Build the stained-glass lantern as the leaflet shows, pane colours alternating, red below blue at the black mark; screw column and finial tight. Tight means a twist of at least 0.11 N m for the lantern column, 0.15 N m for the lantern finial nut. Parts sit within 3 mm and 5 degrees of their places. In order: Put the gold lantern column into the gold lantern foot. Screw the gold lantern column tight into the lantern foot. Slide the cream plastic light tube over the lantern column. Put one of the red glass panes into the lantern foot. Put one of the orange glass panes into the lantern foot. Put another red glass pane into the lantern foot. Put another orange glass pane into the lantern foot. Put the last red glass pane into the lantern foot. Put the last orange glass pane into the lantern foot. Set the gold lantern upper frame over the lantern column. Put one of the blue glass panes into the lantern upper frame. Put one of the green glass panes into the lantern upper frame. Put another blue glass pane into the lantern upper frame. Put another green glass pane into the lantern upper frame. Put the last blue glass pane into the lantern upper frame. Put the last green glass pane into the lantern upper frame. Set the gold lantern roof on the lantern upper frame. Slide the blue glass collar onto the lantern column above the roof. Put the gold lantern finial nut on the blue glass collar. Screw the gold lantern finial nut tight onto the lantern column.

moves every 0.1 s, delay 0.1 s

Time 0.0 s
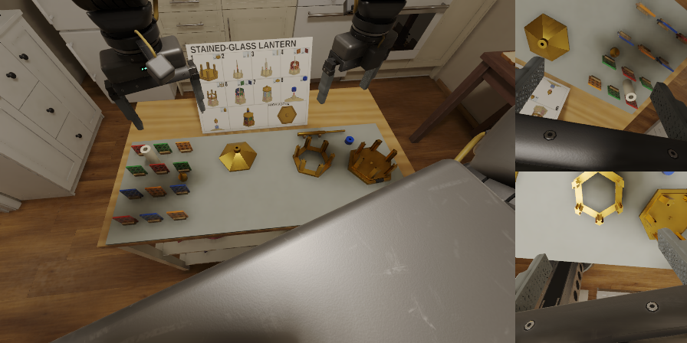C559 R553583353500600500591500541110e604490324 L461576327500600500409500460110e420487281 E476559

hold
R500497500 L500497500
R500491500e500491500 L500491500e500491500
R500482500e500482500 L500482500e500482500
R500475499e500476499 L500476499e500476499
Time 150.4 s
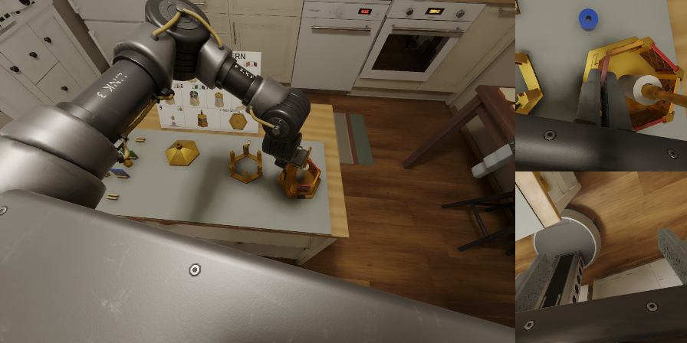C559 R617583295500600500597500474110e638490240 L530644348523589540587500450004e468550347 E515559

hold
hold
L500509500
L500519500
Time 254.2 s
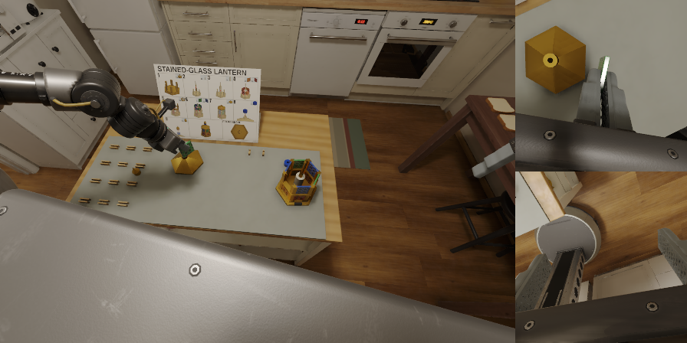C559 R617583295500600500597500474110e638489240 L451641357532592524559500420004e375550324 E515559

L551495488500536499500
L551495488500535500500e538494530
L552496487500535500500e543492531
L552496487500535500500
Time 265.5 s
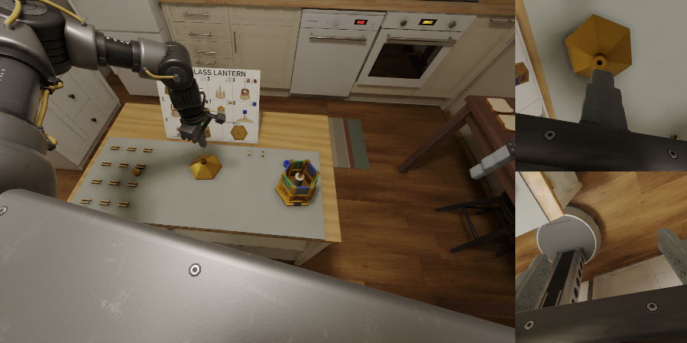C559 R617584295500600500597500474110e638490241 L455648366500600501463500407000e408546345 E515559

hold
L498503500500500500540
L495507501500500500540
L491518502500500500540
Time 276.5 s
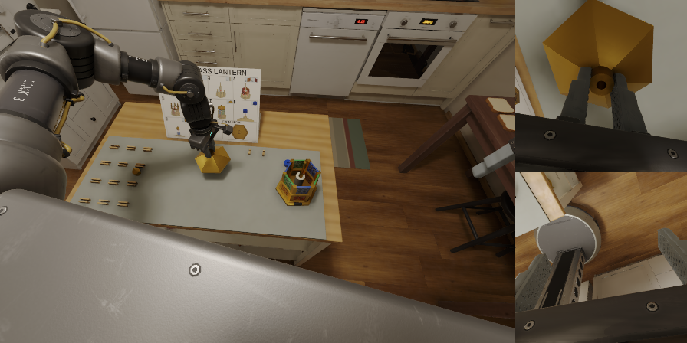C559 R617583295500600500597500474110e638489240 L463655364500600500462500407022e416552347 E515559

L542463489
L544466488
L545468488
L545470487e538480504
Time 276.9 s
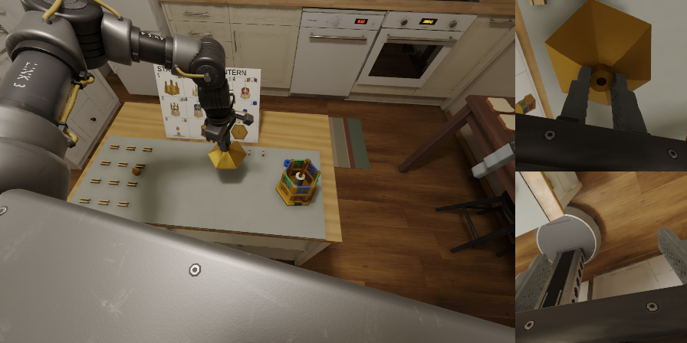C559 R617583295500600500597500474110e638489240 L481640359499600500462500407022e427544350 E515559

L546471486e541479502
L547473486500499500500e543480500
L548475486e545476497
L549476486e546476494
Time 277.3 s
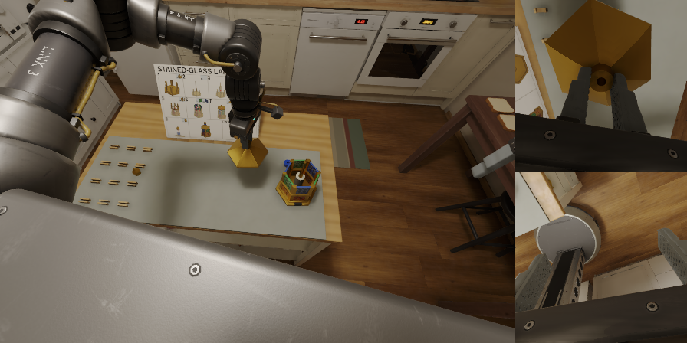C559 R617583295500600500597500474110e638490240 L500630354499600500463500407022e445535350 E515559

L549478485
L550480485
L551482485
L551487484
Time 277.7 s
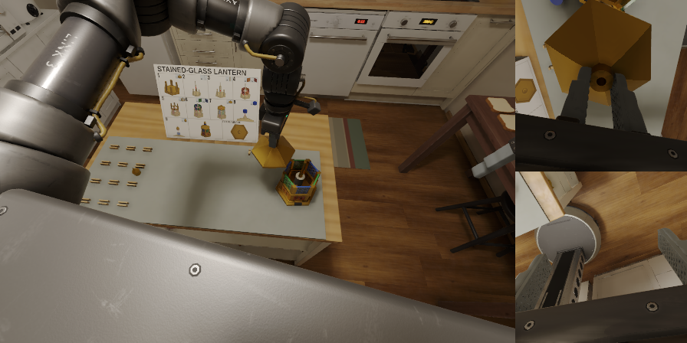C559 R617583295500600500597500474110e638489240 L521621347499600500463499407022e464530346 E515559

L550491485
L543498487
L533504489
L519508493501500499500
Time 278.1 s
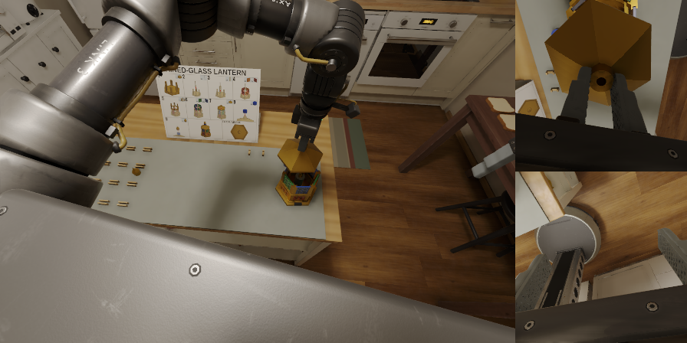C559 R617583295500600500597500474110e637489240 L538620342499600500463499407022e481530340 E515559

L506509497
hold
L499502500
hold
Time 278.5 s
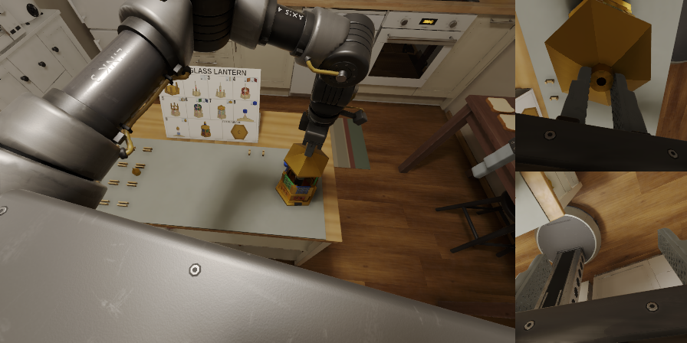C559 R617583295500600500597500474110e638489240 L541623341500600500463500407022e483532339 E515559

hold
hold
L499496500
L499493500
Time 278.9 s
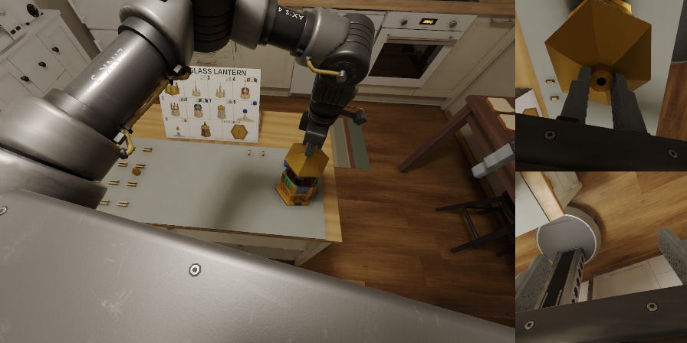C559 R617583295500600500597500474110e638489240 L540623341500600501463500407022e483532339 E515559

L499494500
hold
hold
L500499500
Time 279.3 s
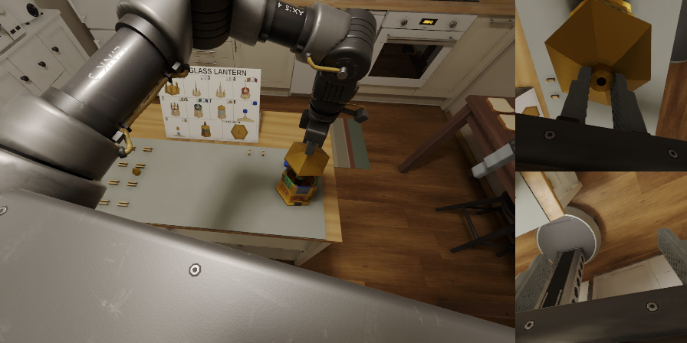C559 R617583295500600500597500474110e638489240 L540621341500600501463500407022e483531339 E515559

hold
L499500500
L499502499499500500500
L500503499
L500504499
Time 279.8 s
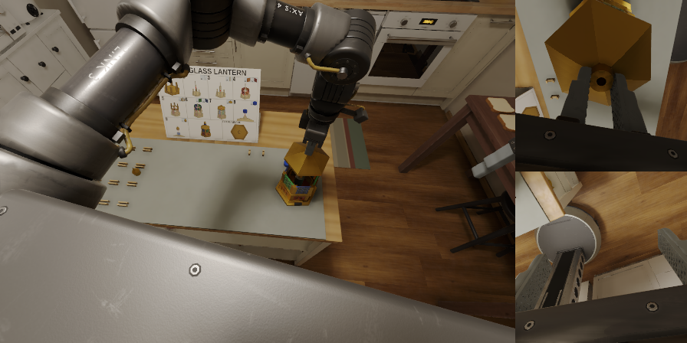C559 R617583295500600500597500474110e638489240 L540622341500600500463500407022e483532339 E515559

L500505500
L500505500
L500504500
L500505499
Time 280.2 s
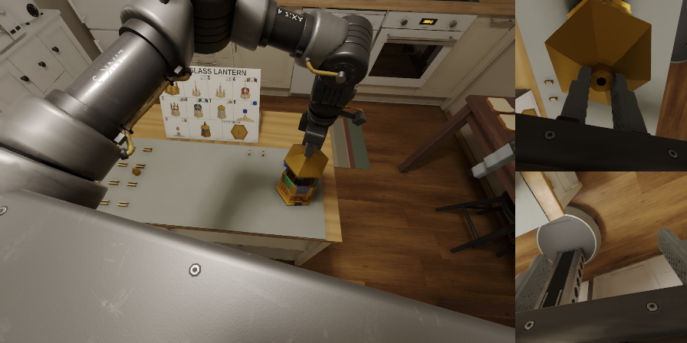C559 R617583295500600500597500474110e638489240 L540624341500600500463499407022e483533340 E515559

L499504499500501499500
hold
L500499500500500500500
L500499500
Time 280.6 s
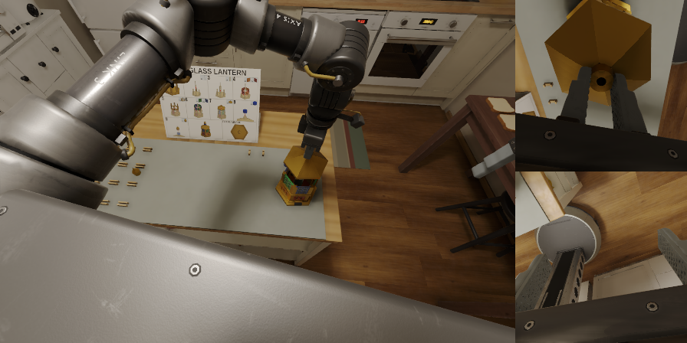C559 R617583295500600500597500474110e638489240 L540626341501600500462500407022e483534340 E515559

hold
L500500500
L500507500
L500514500
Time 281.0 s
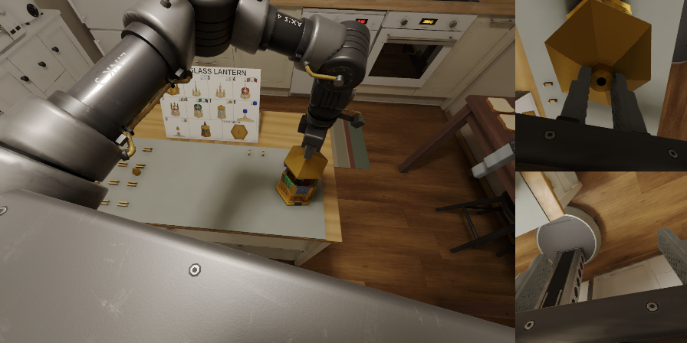C559 R617583295500600500597500474110e638489240 L540627341500600500463500407022e483535340 E515559

L499520500
L499522500
L500523499
L500521499
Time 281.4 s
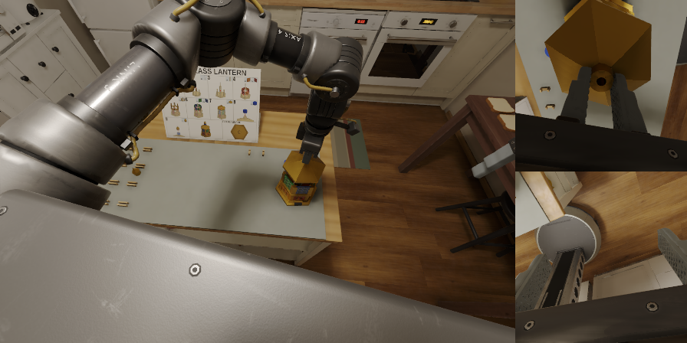C559 R617583295500600500597500474110e638489240 L540636341500600499463500407022e485541340 E515559

L500516500
L500509500
L500503500
hold
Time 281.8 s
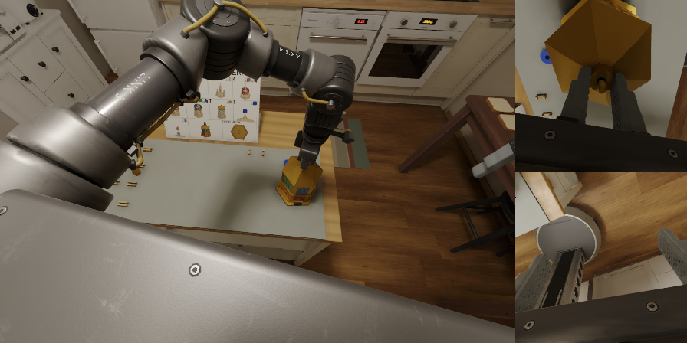C559 R617583295500600500597500474110e638489240 L541641341500600500463500407022e485545340 E515559

hold
L499500500
L499501500
L500503499500501500500
L500504499
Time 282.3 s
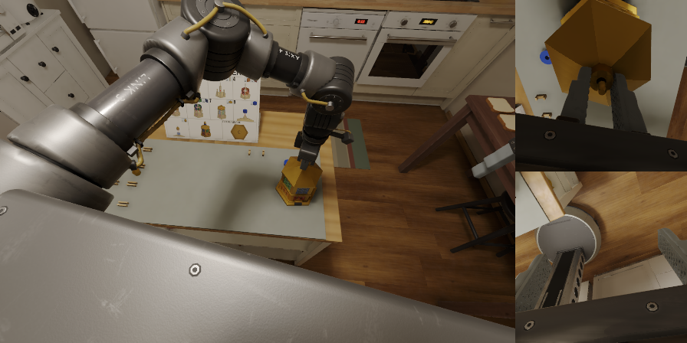C559 R617583295500600500597500474110e638489240 L540641341500600500463500407022e485546340 E515559

L500505499
hold
hold
hold
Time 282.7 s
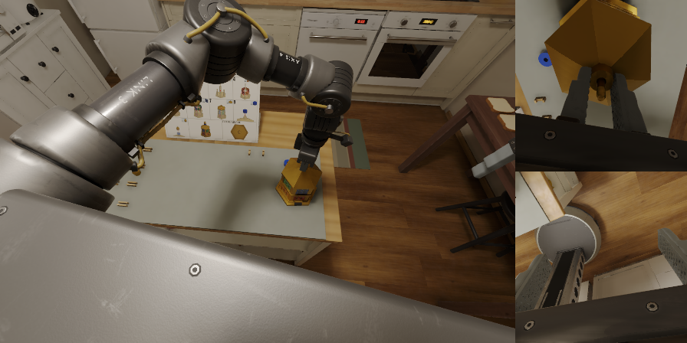C559 R617583295500600500597500474110e638489240 L541643341500600500462500408022e486547340 E515559

L500500500500500500518
hold
hold
hold
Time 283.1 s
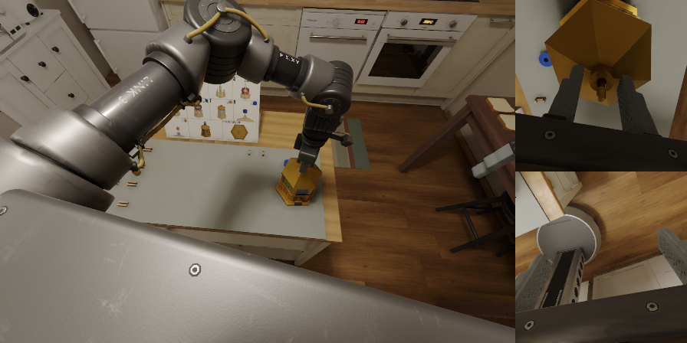C559 R617583295500600500597500474110e638489240 L541643341500600500462500408040e486547340 E515559

hold
hold
L499490500
L499479500
L499472500
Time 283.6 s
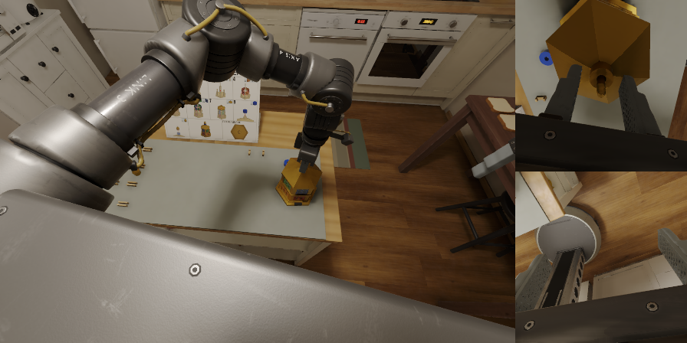C559 R617583295500600500597500474110e638489240 L540639341500600500462500408040e485544340 E515559

L498471501
L492474506500499499500
L486481513499498497500
L483493526498497495500
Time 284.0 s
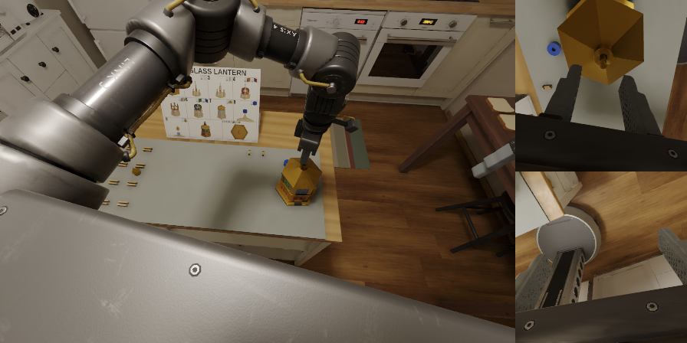C559 R617583295500600500597500474110e638490241 L537629344502600500463500407040e479537342 E515559

L483507537497497494505
L488524540497496493500
L495537538497495491500
L499547533497495490500
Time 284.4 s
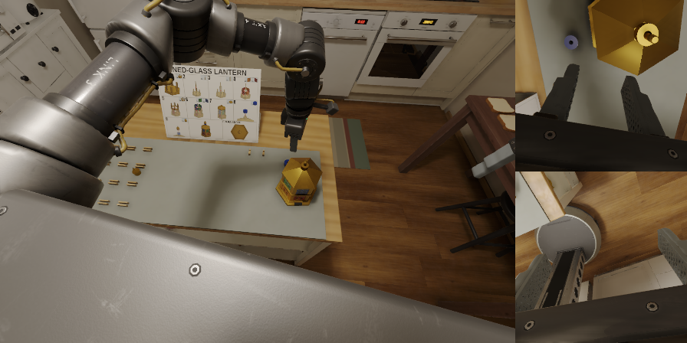C559 R617583295500600500597500474110e638489240 L533637359512599495469500405045e470544346 E515559

L501550527497495490500
L502553521498495490500
L503555517498495490500
L503553511499496492500
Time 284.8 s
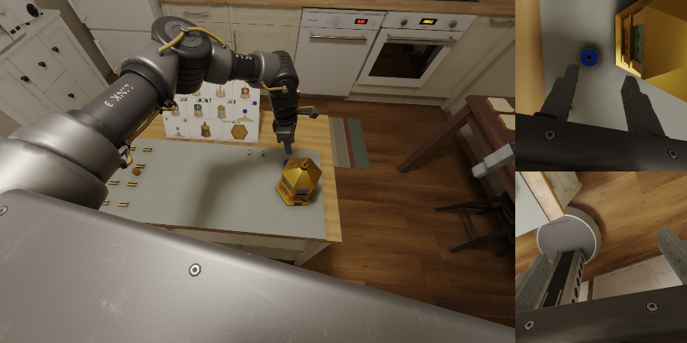C559 R617583295500600500597500474110e638489240 L534658368526596492475499403045e467562347 E515559

L502548507499496493500
L502536503500497495500
L501524501
L502511499
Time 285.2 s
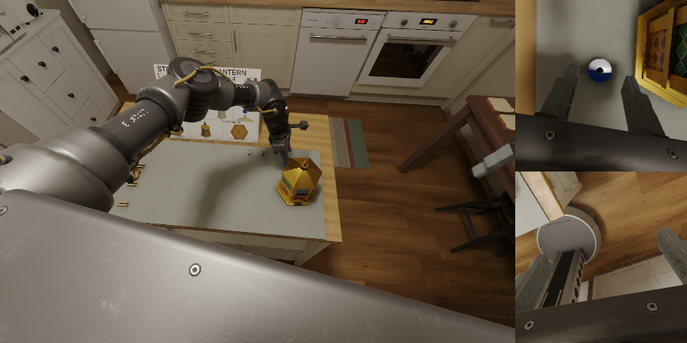C559 R617583295500600500597500474110e638489240 L534674370533594492479499402045e468575343 E515559

L501503499500500499500
hold
L500500500
hold
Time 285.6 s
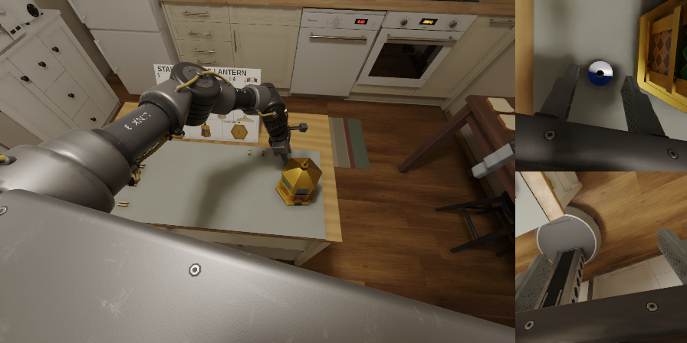C559 R617583295500600500597500474110e638489240 L534674370533594492479500402045e468576343 E515559

hold
L500509499
L501517498
L501522498
L500519500
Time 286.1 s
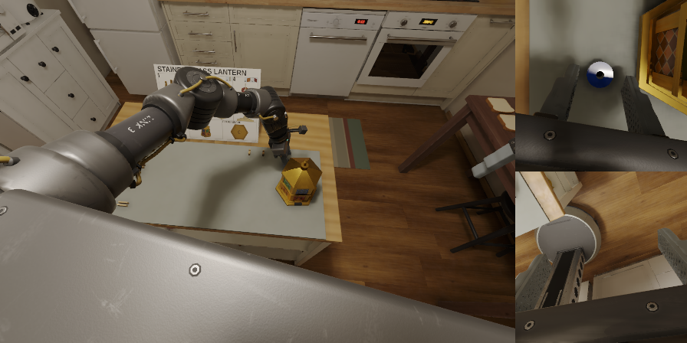C559 R617583295500600500597500474110e638489240 L535679370533594492479499402045e471580341 E515559

L500515500
L500508500
L500503500
hold
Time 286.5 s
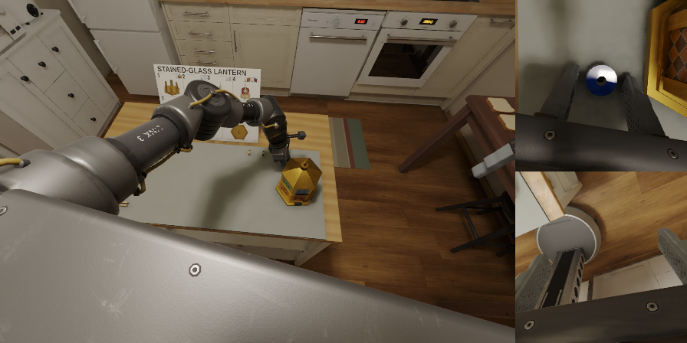C559 R617583295500600500597500474110e638489240 L535684370533594492479499402045e473583339 E515559

L500500500
L500500500500500500460
L500500500500500500460
L500500500500500500460
L500500500500500500469
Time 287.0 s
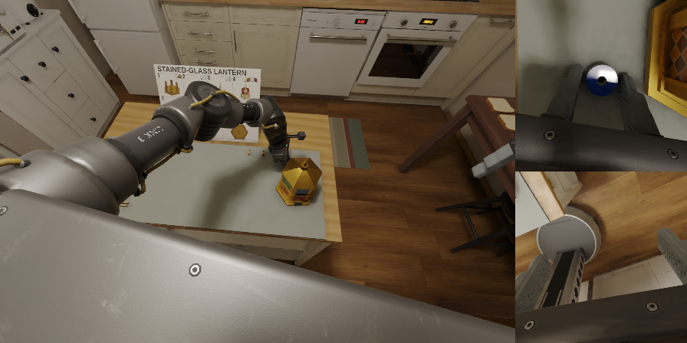C559 R617583295500600500597500474110e638489240 L535685370533594492479500402028e473584339 E515559

hold
hold
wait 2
L500490500
L500480500
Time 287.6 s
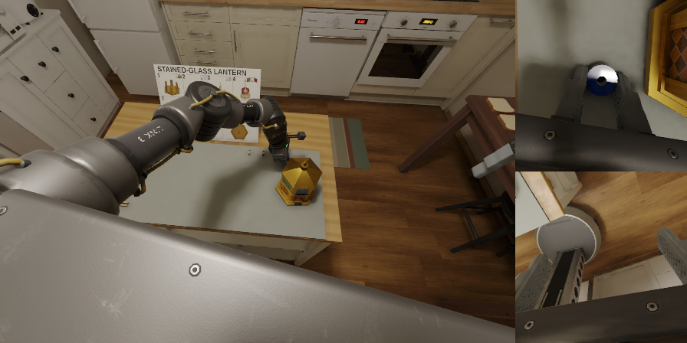C559 R617583295500600500597500474110e638489240 L535684370533594492479499402028e472583339 E515559

L499467500
L498460496500500500500
L498452494
L497449490
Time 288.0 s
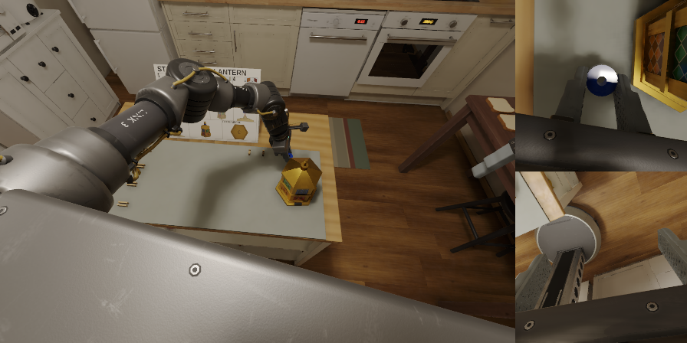C559 R617583295500600500597500474110e638489240 L534668369534594493479501402028e464571346 E515559

L497447486
L497447482
L497449478
L497451475
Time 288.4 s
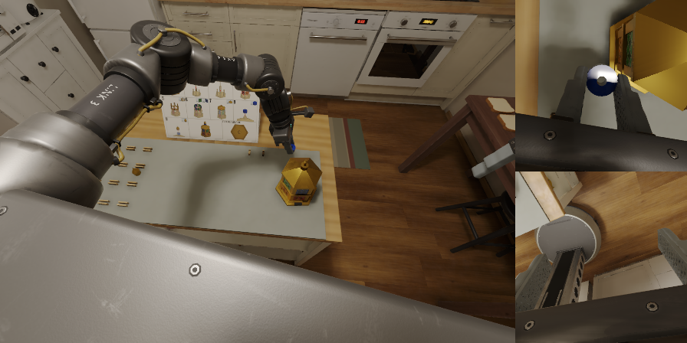C559 R617583295500600500597500474110e638489240 L533646362534594494479501402028e455556350 E515559

L498455471
L501458467e492471501
L508467463e503476499
L514478464
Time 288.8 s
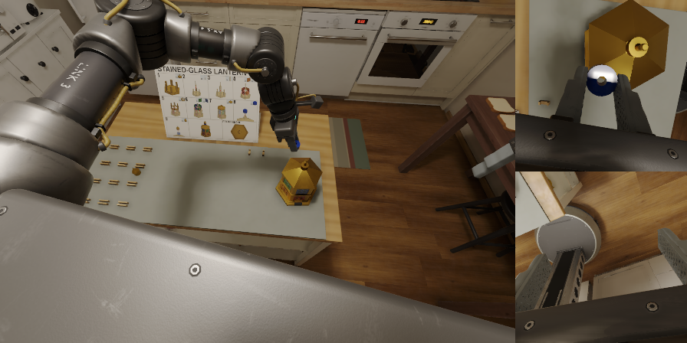C559 R617583295500600500597500474110e638489240 L534629349534594493479501402028e452545350 E515559

L520494473
L520507483
L513513493
L505512499
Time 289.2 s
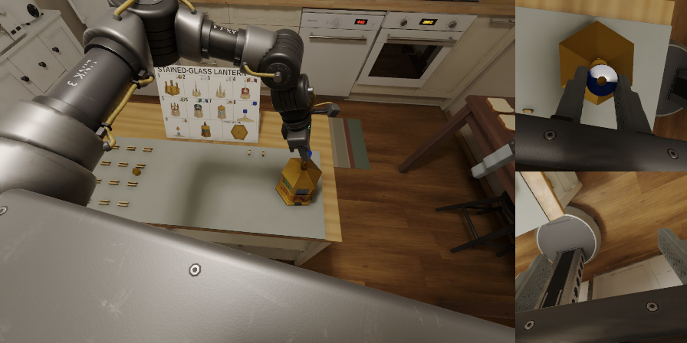C559 R617583295500600500597500474110e638490240 L540630341533594493479500402028e459546349 E515559

L500507500
hold
hold
hold
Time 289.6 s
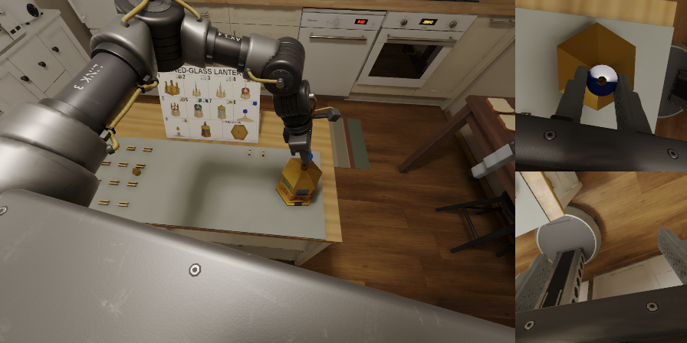C559 R617583295500600500597500474110e638490240 L541631341533594493479500402028e459547349 E515559

hold
L500501500
L499504500
L499505500
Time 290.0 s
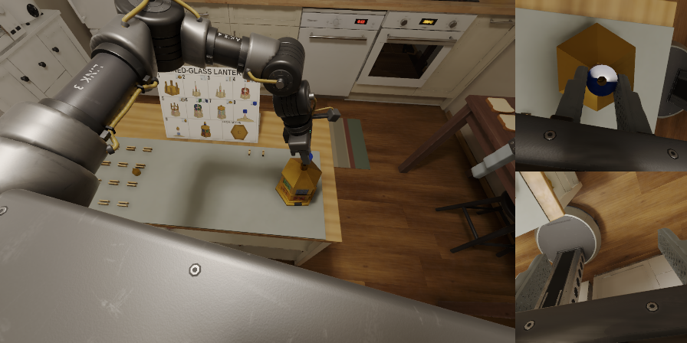C559 R617583295500600500597500474110e638490240 L541632341533594493479500402028e459547349 E515559

L499506500
L500505500
L500506500
L500504500
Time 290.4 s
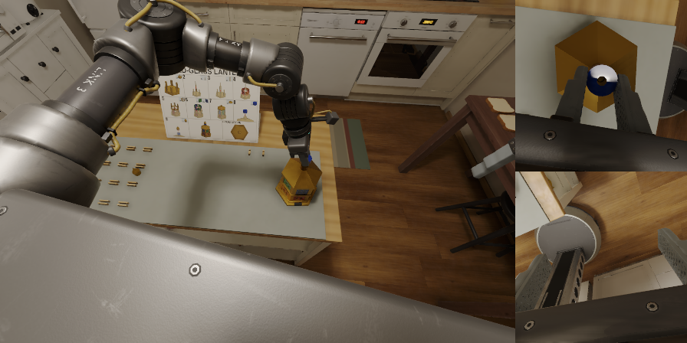C559 R617583295500600500597500474110e638490240 L541634341533594493479500402028e459549349 E515559

hold
hold
L500507500
L500513500
L500513500
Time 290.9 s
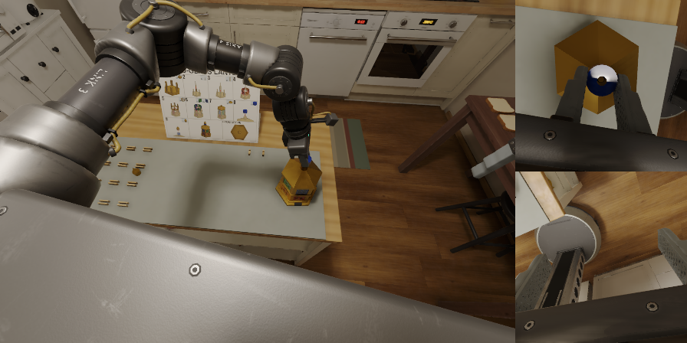C559 R617583295500600500597500474110e638490240 L541637341533594493479500402028e460552349 E515559

L500508500
L500504500
L499501500500500500514
L499500500
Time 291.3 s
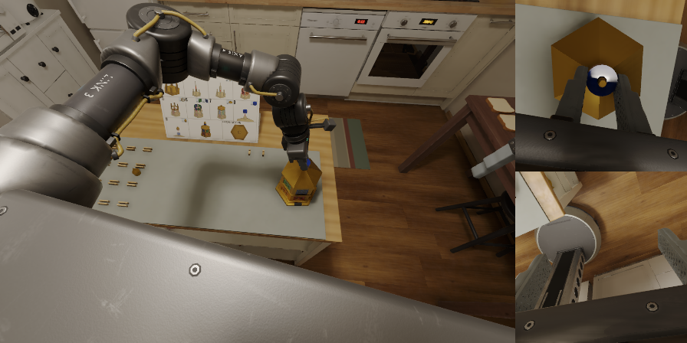C559 R617583295500600500597500474110e638490240 L541640341533594493479500402028e460553349 E515559

hold
L500500500
hold
hold
L500489500
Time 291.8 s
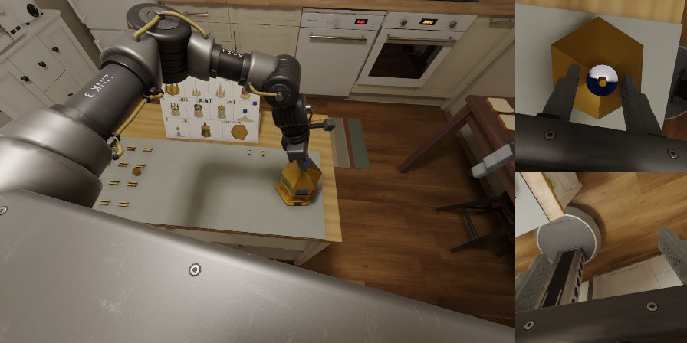C559 R617583295500600500597500474110e638490240 L541640341533594493479500402042e460553349 E515559

L499479500
L497472500500499500500
L491472500500498501500
L476478503500495501500
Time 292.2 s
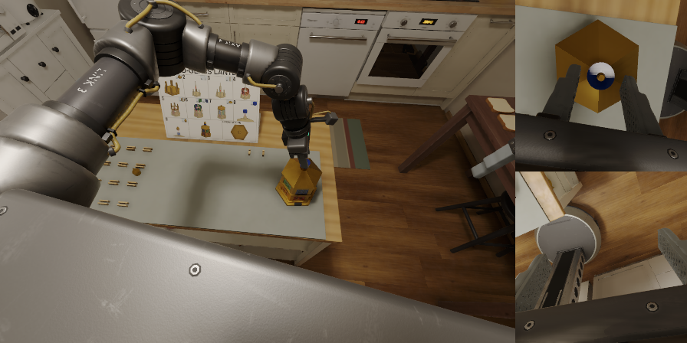C559 R617583295500600500597500474110e638490240 L540631341533594493480500402042e457546350 E515559

L461488505500492502505
L449496507500489502500
L443501508500488503500
L441505508500487503497e450497499
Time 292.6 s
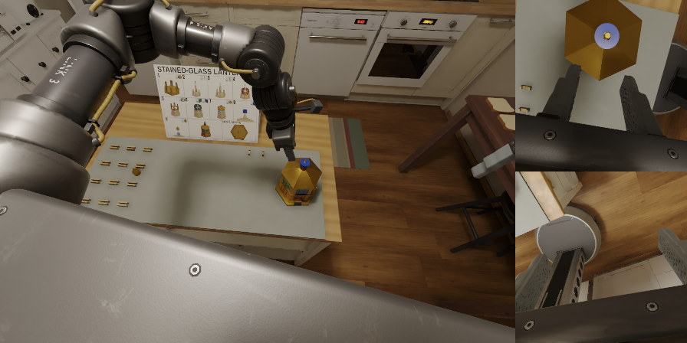C559 R617583295500600500597500474110e638490240 L523627343532595498492500400047e440544351 E515559

L442507507500486503500e452497496
L443508507500485504500
L443509507499484504500
L443511507499484504500
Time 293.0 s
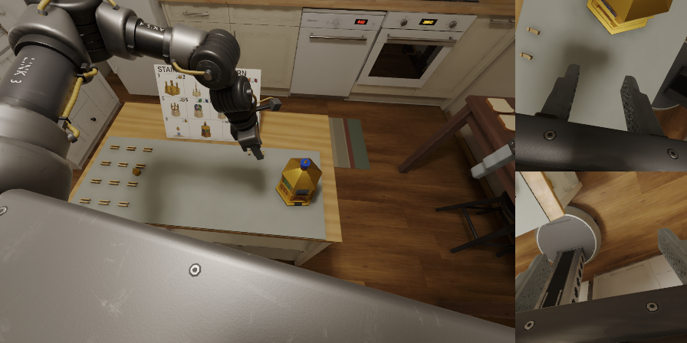C559 R617583295500600500597500474110e638490240 L499630347527596504513500401044e420544349 E515559

L442512507499483504500
L442512507499482504500
L442513506498482504500
L443513506498483504500e460503481
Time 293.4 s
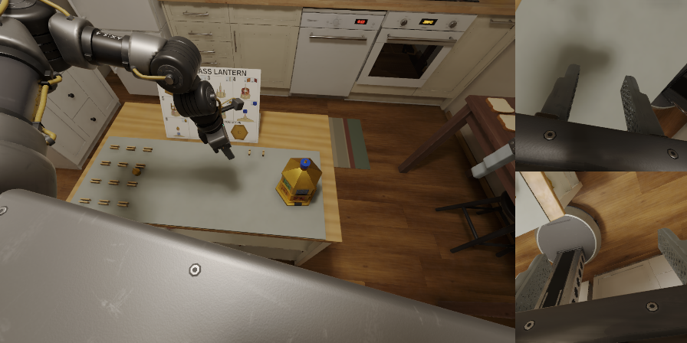C559 R617583295500600500597500474110e638490240 L472635350520598508540500408044e402547342 E515559

L443514506498482504500e463503480
L444514507498482504500e465503479
L443515507498482504500
L443515506497482504500
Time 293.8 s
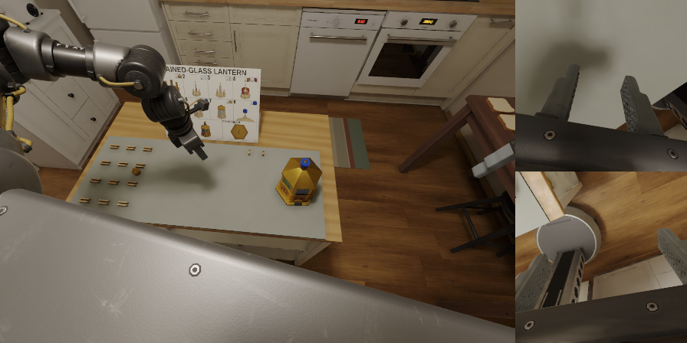C559 R617583295500600500597500474110e638489240 L449641353512599509562500422044e386548334 E515559

L443516505497482503500
L444517506497482503500
L444517506497483503500
L445518506497483503500
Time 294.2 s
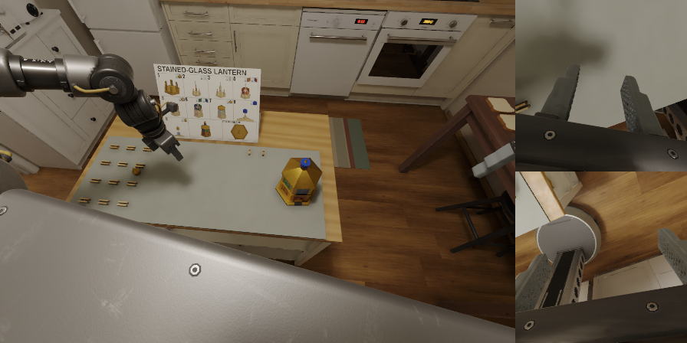C559 R617583295500600500597500474110e638489240 L428647355507600507578499438044e374551324 E515559

L445519505498484502500e482505480
L445520505498484502500e486504484
L446521505497485502500
L447522505497486502500
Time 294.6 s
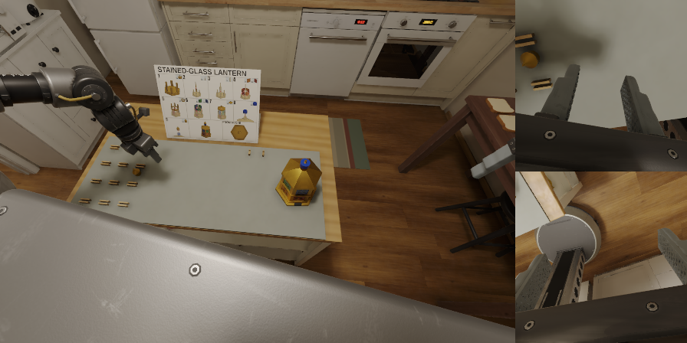C559 R617584295500600500597500474110e638490240 L405656358502600504591500458044e368554317 E515559

L449523505498487501500
L453526505498489501500
L461526504499491501500
L475522503499494501500
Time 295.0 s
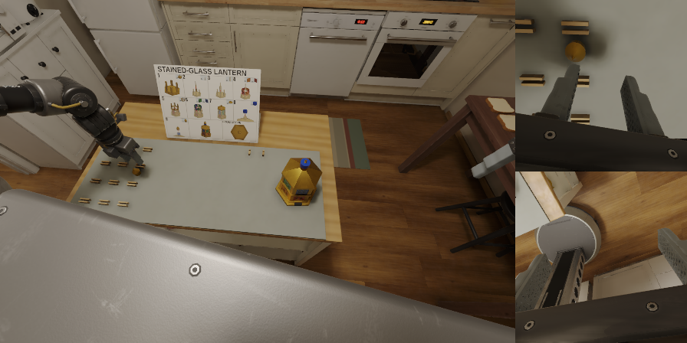C559 R617583295500600500597500474110e638490240 L385666360501600500597499474044e367559315 E515559

L488516501500496501500
L497508501
hold
L500500500500500500500
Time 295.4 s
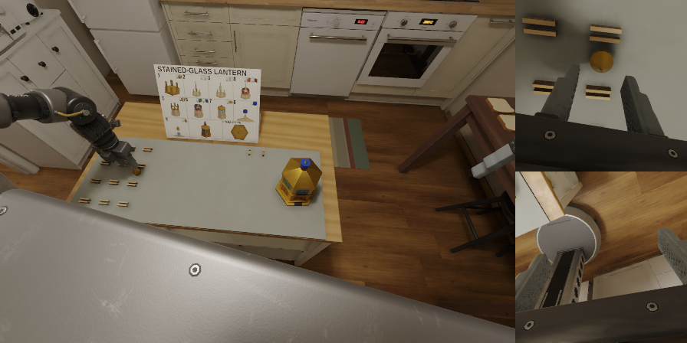C559 R617583295500600500597500474110e638490240 L380672360500600500598500479044e368561316 E515559

hold
hold
L500507500
L501515500
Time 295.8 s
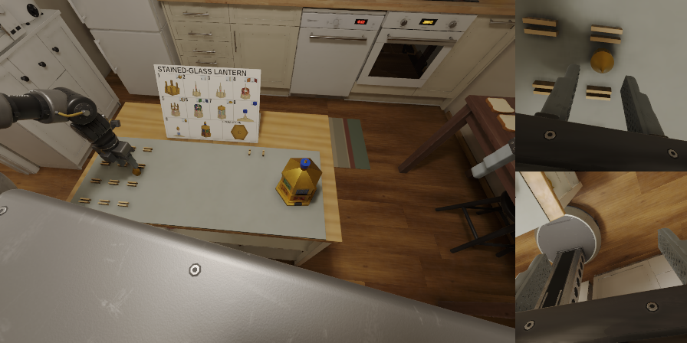C559 R617583295500600500597500474110e638490240 L380672360500600500598500479044e369561316 E515559

L501522499
L501524499
L500522499
L500517500
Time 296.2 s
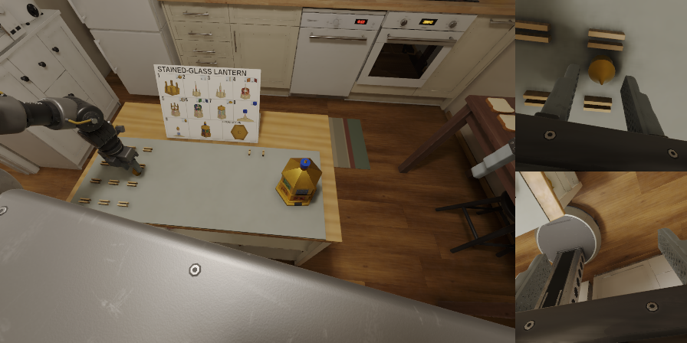C559 R617583295500600500597500474110e638490240 L380681360500600500598500479044e372567319 E515559

L500511500
L500506500
hold
L500501500
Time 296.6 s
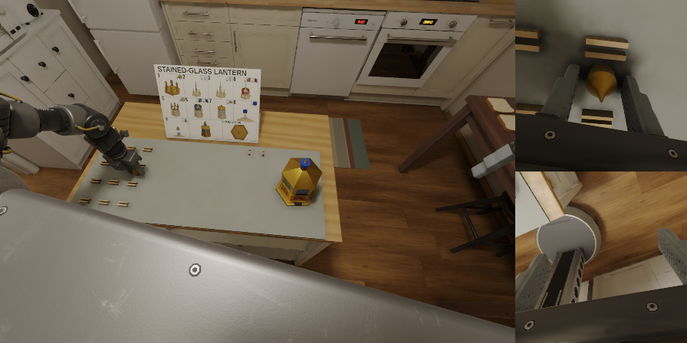C559 R617583295500600500597500474110e638490240 L380685360500600500598500479044e373569319 E515559

hold
L500500500500500500460
L500499500500500500460
L500499500500500500460
L500500500500500500460
